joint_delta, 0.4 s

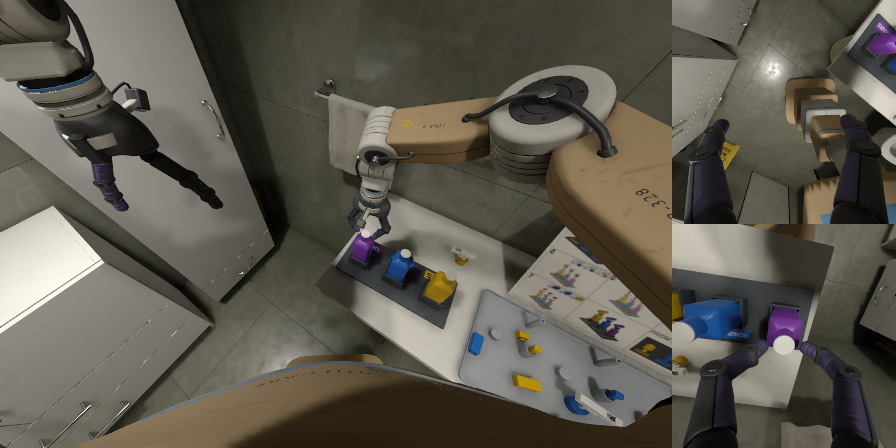R joints 97 -4 -124 62 -61 21 98, 454 -99 174, 0 0 -100, 48 88 0, 36, tips 0 -27 146, 0 26 147. L joints 146 31 -124 113 -71 41 -105, 343 258 425, 0 0 -100, 0 -100 0, 126, tips 0 75 146, 0 -74 147. Torso joints 625. Base. Camera 92 -1 687, 61 -2 -79, -3 -100 0

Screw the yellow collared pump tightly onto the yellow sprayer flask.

R551589494612510490386510t500495500i500505500 L500499500499500500501500 B500500500
